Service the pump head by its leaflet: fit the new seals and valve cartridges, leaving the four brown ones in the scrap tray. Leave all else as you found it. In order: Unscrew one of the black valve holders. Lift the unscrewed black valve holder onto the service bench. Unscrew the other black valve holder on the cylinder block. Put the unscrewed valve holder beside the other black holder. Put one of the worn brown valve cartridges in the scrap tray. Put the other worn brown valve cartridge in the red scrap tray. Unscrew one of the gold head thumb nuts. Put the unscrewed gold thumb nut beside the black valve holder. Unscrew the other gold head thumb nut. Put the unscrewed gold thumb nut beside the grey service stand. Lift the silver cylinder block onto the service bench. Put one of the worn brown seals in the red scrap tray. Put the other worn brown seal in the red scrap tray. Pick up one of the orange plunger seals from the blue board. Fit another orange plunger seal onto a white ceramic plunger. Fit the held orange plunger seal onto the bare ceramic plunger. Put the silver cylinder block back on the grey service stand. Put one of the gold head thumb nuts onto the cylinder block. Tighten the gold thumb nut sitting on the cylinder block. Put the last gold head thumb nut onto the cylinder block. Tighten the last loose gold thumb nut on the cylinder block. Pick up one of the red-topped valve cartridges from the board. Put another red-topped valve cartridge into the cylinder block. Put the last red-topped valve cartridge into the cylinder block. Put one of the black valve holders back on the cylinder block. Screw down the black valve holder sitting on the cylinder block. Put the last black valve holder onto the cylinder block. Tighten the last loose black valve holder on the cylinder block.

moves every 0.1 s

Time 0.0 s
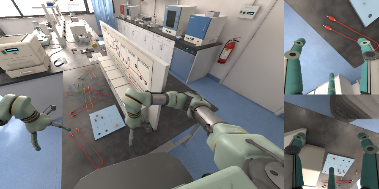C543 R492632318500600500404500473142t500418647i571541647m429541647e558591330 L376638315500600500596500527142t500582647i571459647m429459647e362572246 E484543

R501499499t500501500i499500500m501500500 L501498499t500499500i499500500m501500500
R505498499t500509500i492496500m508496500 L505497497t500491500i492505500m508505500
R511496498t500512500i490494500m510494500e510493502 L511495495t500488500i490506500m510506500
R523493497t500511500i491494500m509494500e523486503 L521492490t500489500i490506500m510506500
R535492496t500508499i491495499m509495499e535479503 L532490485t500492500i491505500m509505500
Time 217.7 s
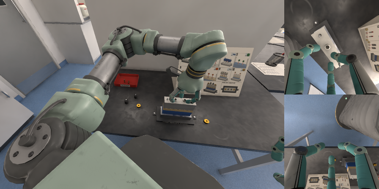C546 R586576259500600500420500560041t500471646i524514646m476514646e635545218 L545588330501599516511484598037t500506644i538480647m475482646e482537351 E537546

L499486499
L499486499i498500500
L499487500
L500489500
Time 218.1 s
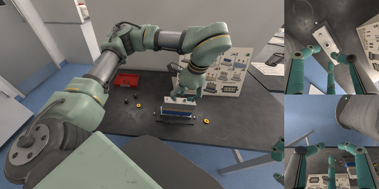C546 R586576259500600500420500560041t500471646i524514646m476514646e635545218 L545584330501599516511484598036t500506644i536479647m475482646e482534351 E537546

hold
hold
hold
hold
Lt500526502i492505500m497502501
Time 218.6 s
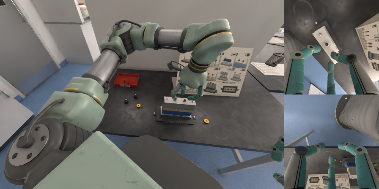C546 R586576259500600500420500560041t500471646i524514646m476514646e635545218 L546583330501599516511484598036t500506644i536479647m475482646e482533351 E537546

L498498500499500500500t500533502i499500500m490498501
L498498500496500501500t500536502i507495500m483493501
L498499501491500501500t500532500i517490500m478488500
L498502501488500501500t500528500i521488500m478487500
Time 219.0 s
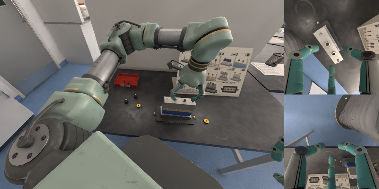C546 R586576259500600500420500560041t500471646i524514646m476514646e635545218 L545583330500599510512490599083t500549647i543475647m457475647e481534351 E537546

L498505502487500501500
L499509501
L499512500
L499513499498500500500
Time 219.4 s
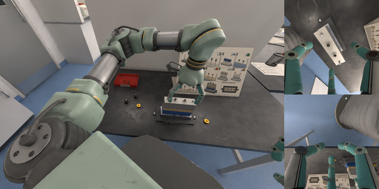C546 R586576259500600500420500560041t500471646i524514646m476514646e635545218 L545586330500600501512499599110t500563647i555468647m446468647e480538352 E537546

L499513499
L499512500
L499509500
L499505500
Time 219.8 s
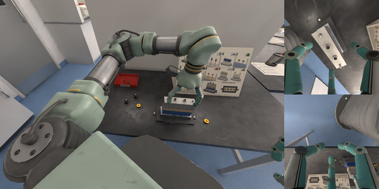C546 R586576259500600500420500560041t500471646i524514646m476514646e635545218 L545590330500600500512500599111t500564647i555468647m445468647e480541353 E537546

hold
hold
hold
L498499499504500500500
L498500498509500499500
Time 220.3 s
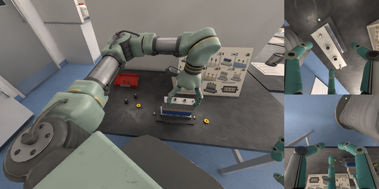C546 R586576259500600500420500560041t500471646i524514646m476514646e635545218 L545591330500600501511499599111t500564647i555468647m445468647e480542353 E537546

L498502497512500498500
L498505497513500498500
L498509498510500499500
L498512499
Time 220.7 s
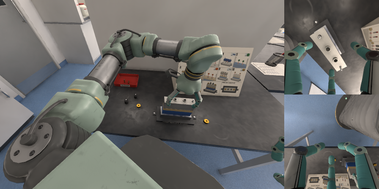C546 R586576259500600500420500560041t500471646i524514646m476514646e635545218 L545592330501599514511486598111t500564647i555468647m445468647e481540352 E537546

L499515499
L499517499
L499516499
L499514499
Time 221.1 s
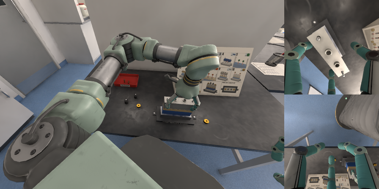C546 R586576259500600500420500560041t500471646i524514646m476514646e635545218 L545598330501599516511484598111t500564647i555468647m445468647e482543352 E537546

L499511499
L498508499
hold
hold
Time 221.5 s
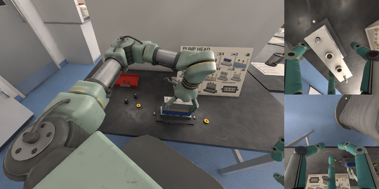C546 R586576259500600500420500560041t500471646i524514646m476514646e635545218 L545601330501599516511484598111t500564647i555468647m445468647e482546353 E537546

hold
hold
Lt500476500i482510500m519511500
Lt500472502i481511500
Lt500478503
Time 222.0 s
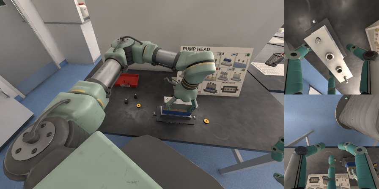C546 R586576259500600500420500560041t500471646i524514646m476514646e635545218 L545601330501599516511484598081t500546648i543475647m457475647e482546353 E537546

Lt500481502i491505499m510506499
Lt500479500i490507499m511509498
Lt500477497i489509497m512511497
Lt500475495i491509498m510512497
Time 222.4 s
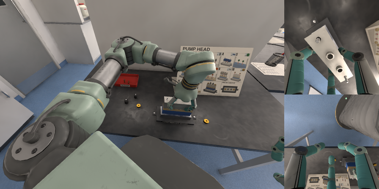C546 R586576259500600500420500560041t500471646i524514646m476514646e635545218 L545601330501599516511484598058t500528651i535477647m465477647e482546353 E537546

Lt500472492i493512498m509514497
Li495514498m507517497
L499500499i496517498m505520497
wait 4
L499499499
L499496499e501503500
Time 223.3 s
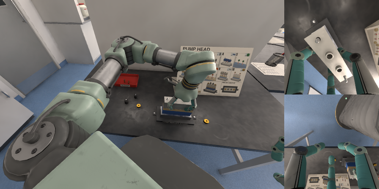C546 R586576259500600500420500560041t500471646i524514646m476514646e635545218 L545601330501599516511484598057t500526652i534477647m466476647e482545353 E537546

L500493499
L500490500
L500487500
L499483499
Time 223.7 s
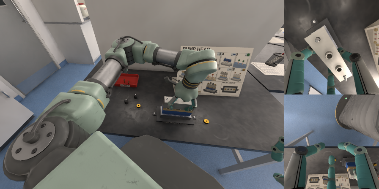C546 R586576259500600500420500560041t500471646i524514646m476514646e635545218 L545600329501599515512485598057t500526652i534476647m465476647e482546352 E537546

L499481499
L499481499
L499483499
L499479499
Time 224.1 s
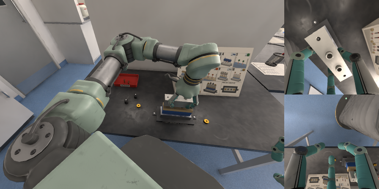C546 R586576259500600500420500560041t500471646i524514646m476514646e635545218 L545596329501599516511484598057t500526653i534476647m465476647e482543352 E537546

L499479499
L499480498
L498482499
L498483499
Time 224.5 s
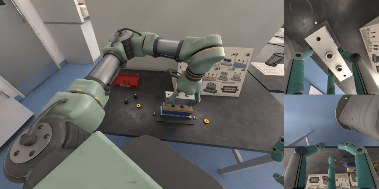C546 R586576259500600500420500560041t500471646i524514646m476514646e635545218 L545591329501599516511484598057t500526653i534477647m465477647e482539352 E537546

L499483499
L499483499
L500483499
L499483499
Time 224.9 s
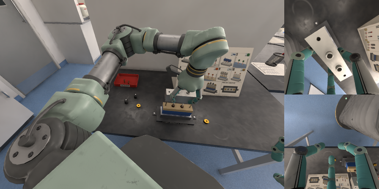C546 R586576259500600500420500560041t500471646i524514646m476514646e635545218 L545587329501599515511485598057t500526653i534477647m465477647e481536351 E537546

L499483499
L499484499
L499487499
hold
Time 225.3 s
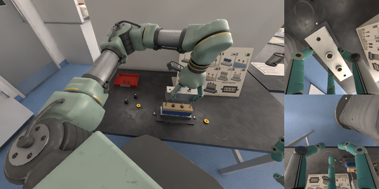C546 R586576259500600500420500560041t500471646i524514646m476514646e635545218 L545583329501599515511485598057t500527653i534477647m465477647e481534351 E537546

hold
hold
hold
L498486500
L497479503
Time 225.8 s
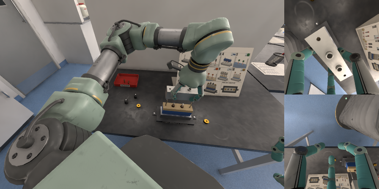C546 R586576259500600500420500560041t500471646i524514646m476514646e635545218 L545582329501599515511485598057t500526653i534477647m465477647e481533350 E537546

L490484515
L481498530
L472513544
L467521552
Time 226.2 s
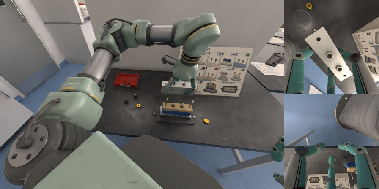C546 R586576259500600500420500560041t500471646i524514646m476514646e635545218 L539583340501599515511485598057t500527653i534477647m465477647e474533352 E537546

L465524554
L465527551
L469533545501501499500
L474541536
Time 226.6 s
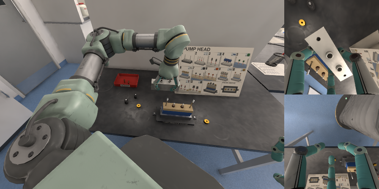C546 R586576259500600500420500560041t500471646i524514646m476514646e635545217 L530592354501599515511485598057t500527653i534477647m465477647e460539354 E537546

L483547524
L490551514
L496550505
L498547500501500500500
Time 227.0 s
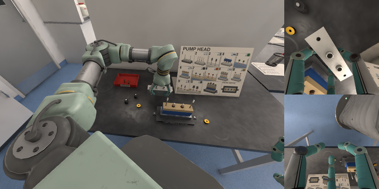C546 R586576259500600499420500560041t500471646i524514646m476514646e635545217 L526609361502599515512485598057t500527653i534477647m465477647e454550355 E537546

L499537498
L499528497
L499518498
L500512498
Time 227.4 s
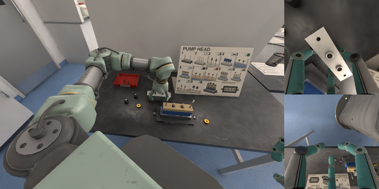C546 R586576259500600500420500560041t500471646i524514646m476514646e635545218 L526622361502599516512484598057t500527653i534477647m465477647e454558355 E537546

L500506499
L500501498
hold
hold
L500503499i502503500m498502500
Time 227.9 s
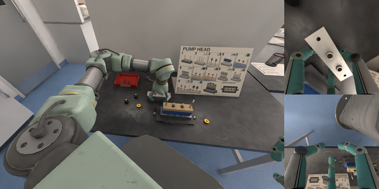C546 R586576259500600500420500560041t500471646i524514646m476514646e635545218 L526623361502599516512484598057t500527653i534477647m466477647e454559356 E537546

Lt500485495i507500501m493499501
Lt500511502i518493503m482493503
L499502497t500543500i528487502m471487502
Lt500553496i531486499m470486499
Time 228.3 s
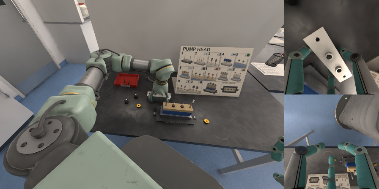C546 R586576259500600500420500560041t500471646i524514646m476514646e635545218 L526623362502599516512484598084t500538655i546472650m450470650e455559356 E537546

L498501498t500544492i525487497m479489497
Lt500522493
hold
hold
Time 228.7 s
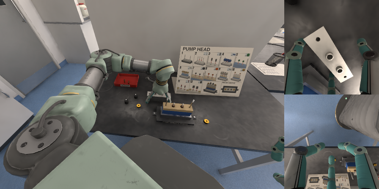C546 R586576259500600500420500560041t500471646i524514646m476514646e635545218 L526624361502599516512484598142t500581647i570459647m430459647e454559356 E537546

hold
L499490499t500495500i497502499m503502499
L500481499499500500500t500487500i490506500m510506500
L502467494491500501500
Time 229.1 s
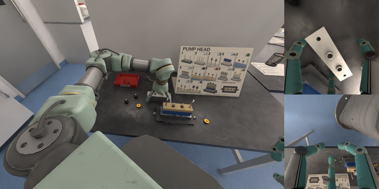C546 R586576259500600500420500560041t500471646i524514646m476514646e635545218 L526623361502599516512484598142t500579647i569460647m432460647e454558356 E537546

L505456486484500502500t500491499i491505499m509505499
L511446473484500502500t500494499i491505499m508505499
L518441461t500495500i491505500m509505500
L522438451t500495500i490506500m510506500
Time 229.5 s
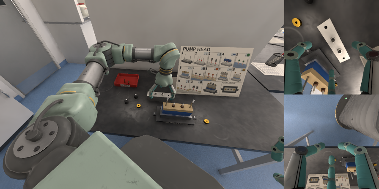C546 R586576259500600500420501560041t500471646i524514646m476514646e635545218 L529607354500600501512499599112t500565646i555468647m445468647e458550356 E537546

L524438446t500494500i490506500m510506500
L524442443t500493500i490506500m510506500
L522453445t500492500i490506500m510506500
L517487457t500492500i490506497m510506497
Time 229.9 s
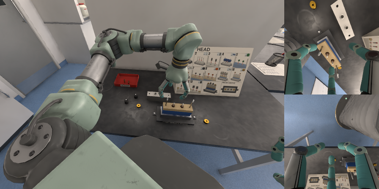C546 R586576259500600500420500560041t500471646i524514646m476514646e635545218 L536590339500600500512500599092t500559647i545474647m455474647e469539354 E537546

L511523473t500492500i490506493m510506493
L505546487t500492500i490506489m510506489
L501551495t500491500i489506489m511506489
L499542499t500488494i490506492m510506492
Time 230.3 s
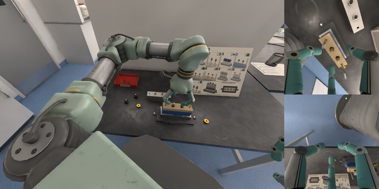C546 R586576259500600500420500560041t500471646i524514646m476514646e635545218 L540598330499600500512500599062t500548647i530483637m470483637e474546354 E537546

L498531500t500488490i490506496m510506496
L498518500500499500500t500488488i492505499m508505499
Lt500489491
Lt500491495i496502500m504502500
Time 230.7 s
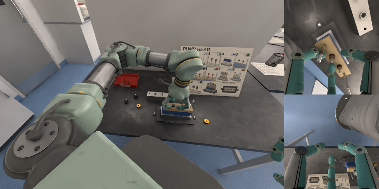C546 R586576259500600500420500560041t500471646i524514646m476514646e635545218 L540606330499600500512500599036t500532635i520488633m480489633e474552355 E537546

Lt500493498
Lt500495500
Lt500495500
Lt500497500
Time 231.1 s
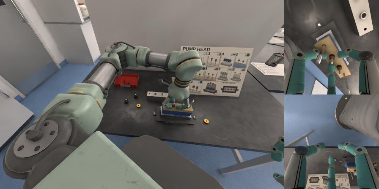C546 R586576259500600500420500560041t500471646i524514646m476514646e635545218 L540606331499600500511500599028t500524633i518489633m482490633e474552355 E537546

L499500499t500495498i495503497m505503497
L500502499t500499499i499501499m501501499
Lt500498500i501500500m499500500
Lt500500501
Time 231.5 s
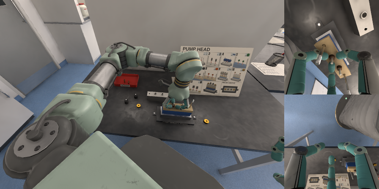C546 R586576259500600500420500560041t500471646i524514646m476514646e635545218 L540607331499600500511500599023t500521632i516491631m484491632e474552355 E537546

hold
hold
L499500499t500495500i496502500m504502500
hold
Lt500495500
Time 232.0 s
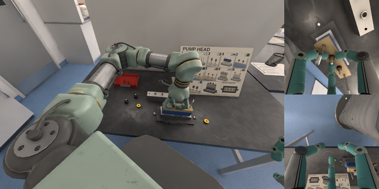C546 R586576259500600500420500560041t500471646i524514646m476514646e635545218 L540607331499600500511500599019t500517632i516491632m485491632e474552355 E537546

Lt500496500i496502500m504502500
L499499500i496502500m504502500
L499498500t500497501
L499496500t500501500i500500501
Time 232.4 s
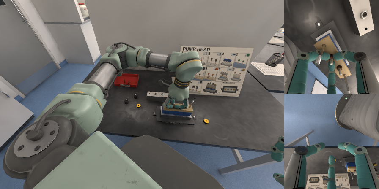C546 R586576259500600500420500560041t500471646i524514646m476514646e635545218 L540607331499600500511500599012t500514633i512493632m488493632e474552355 E537546

L499493500t500499499i498501499m502501499
L499491500i498501498m502501498
L499488499t500497498i496502497m503501498
L499486499t500498499i497502498
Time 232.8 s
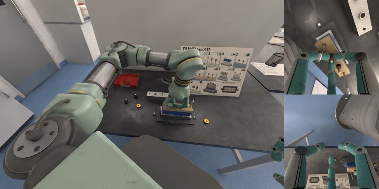C546 R586576259500600500420500560041t500471646i524514646m476514646e635545218 L540605331499600500511500599011t500514632i512493632m488493632e474551355 E537546

L499485499
L499486500
L500487500m502502499
L500488500
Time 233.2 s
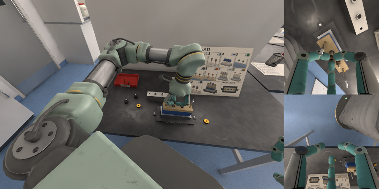C546 R586576259500600500420500560041t500471646i524514646m476514646e635545218 L540601331499600500511500599011t500513632i512493632m489493632e474548354 E537546

hold
hold
hold
hold
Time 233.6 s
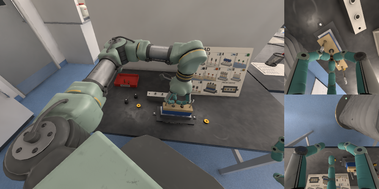C546 R586576259500600500420500560041t500471646i524514646m476514646e635545218 L540599331499600500511500599011t500513632i512494632m488494632e474547354 E537546

L498490499500502500500
L497480500500505500500
L493468504500509500500
L488464511500513500500
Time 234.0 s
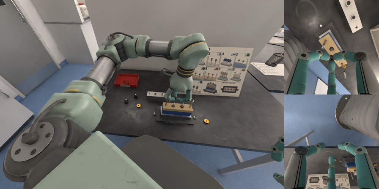C546 R586576259500600500420500560041t500471646i524514646m476514646e635545218 L539593331499600500517500598011t500513632i512494632m488494632e473543354 E537546

L476476526500517500500
L464494540500519500500
L455511552500520500500
L450519558500520500500
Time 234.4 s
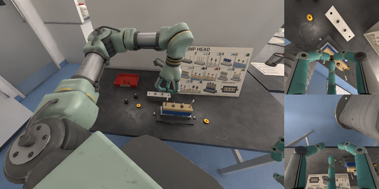C546 R586576259500600500420500560041t500471646i524514646m476514646e635545218 L530590342499600500535500594011t500513632i512494632m488494632e461539355 E537546

L449522560500520500500
L449522560500520500500
L449522560500520500500
L450522560501520500500
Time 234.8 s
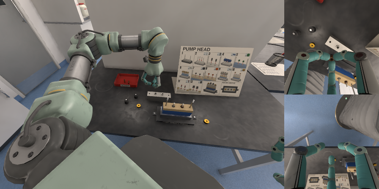C546 R586576259500600500420500560041t500471646i524514646m476514646e635545218 L514598361500600499555501584011t500513632i512494632m488494632e444542354 E537546

L450522559501520500500
L449523558501520500500t500499500m503501498
L449523558501521500500
L449522558501521500500
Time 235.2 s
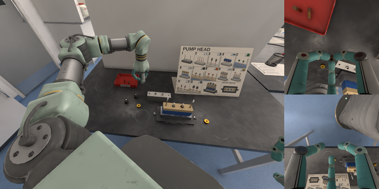C546 R586576259500600500420500560041t500471646i524514646m476514646e635545218 L496606383500600500574501567011t500514633i512494632m489494632e434545352 E537546

L449521559501521500500
L450521559501520500500
L453519555501519500500
L458518548501517500500
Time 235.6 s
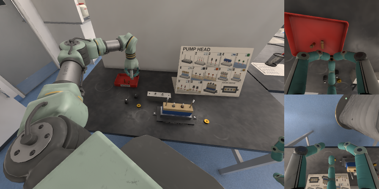C546 R586576259500600500420500560041t500471646i524514646m476514646e635545218 L481614402500600499587500550011t500514633i512494632m489494632e432548351 E537546

L467515538501514500500
L476513526501510500500
L486508515
hold
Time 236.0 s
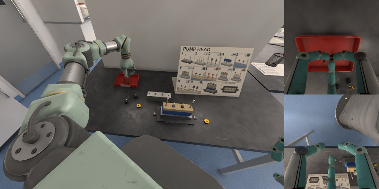C546 R586576259500600500420501560041t500471646i524514646m476514646e635545218 L473618411500600500591500541011t500514633i512494632m489494632e434550352 E537546

hold
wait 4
L501498498
L501497497
hold
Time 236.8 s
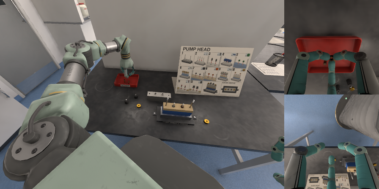C546 R586576259500600500420501560041t500471646i524514646m476514646e635545218 L473618411500600500592500540011t500514633i512494632m489494632e434550352 E537546

hold
hold
hold
L500502498t500498498i498501499m502501499
L500506497
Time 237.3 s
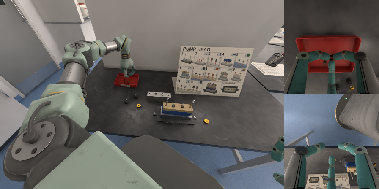C546 R586576259500600500420501560041t500471646i524514646m476514646e635545218 L473618411500600500592500540011t500514633i512494632m489494632e434550352 E537546

L500511496
L500514497
L500515498
L500515499
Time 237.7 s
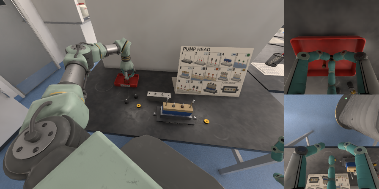C546 R586576259500600500420501560041t500471646i524514646m476514646e635545218 L473623411500600500592500540011t500513632i512493632m488494632e434553352 E537546

L500512499
L499509498
L500505498
hold
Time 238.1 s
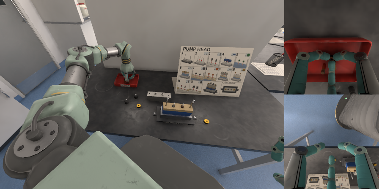C546 R586576259500600500420501560041t500471646i524514646m476514646e635545218 L473626411500600500592500540011t500513632i512493632m489494632e434555352 E537546

hold
hold
hold
hold
